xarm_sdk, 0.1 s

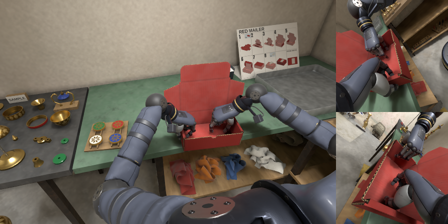R 556 -39 859, 15 0 -99, 19 98 3, 23, tips 18 22 124, 15 76 126, 6 44 74, -10 40 67, -21 39 60. L 541 116 878, 8 -1 -100, -10 100 -2, 11, tips 14 -24 124, 18 -53 121, 6 -47 67, -11 -48 64, -21 -41 53. Base. Camera 11 282 1444, 77 -14 -62, -22 -98 -4
right.set_servo_cartesian([556.4, -38.7, 858.7, 178.3, 8.6, 168.9])
right.set_gripper_position(207)
right.move_thumb(17.6, 21.5, 124.1)
right.move_index(15.0, 76.1, 125.6)
right.move_middle(6.5, 43.7, 74.3)
right.move_ring(-10.0, 40.0, 66.5)
right.move_little(-21.5, 38.8, 59.7)
left.set_servo_cartesian([541.2, 116.2, 877.8, -178.7, 4.7, -174.3])
left.set_gripper_position(93)
left.move_thumb(13.6, -24.5, 124.3)
left.move_index(17.5, -53.4, 120.8)
left.move_middle(6.2, -46.5, 67.5)
left.move_ring(-10.7, -47.8, 63.7)
left.move_little(-21.4, -41.1, 52.5)
base.move(0.0, 0.0, 0.0)

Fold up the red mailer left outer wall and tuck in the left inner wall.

right.set_servo_cartesian([555.2, -43.0, 842.6, 178.3, 7.9, 168.7])
right.set_gripper_position(367)
right.move_thumb(20.8, 3.9, 125.1)
right.move_index(15.0, 76.3, 125.3)
right.move_middle(6.4, 43.9, 73.6)
right.move_ring(-10.0, 40.1, 66.6)
right.move_little(-21.3, 38.8, 59.7)
left.set_servo_cartesian([546.5, 122.5, 881.3, -173.7, 3.7, -172.4])
left.set_gripper_position(0)
left.move_thumb(23.1, -66.5, 104.8)
left.move_index(18.8, -45.3, 117.1)
left.move_middle(6.3, -45.2, 65.0)
left.move_ring(-10.4, -45.0, 61.7)
left.move_little(-20.9, -41.1, 52.0)
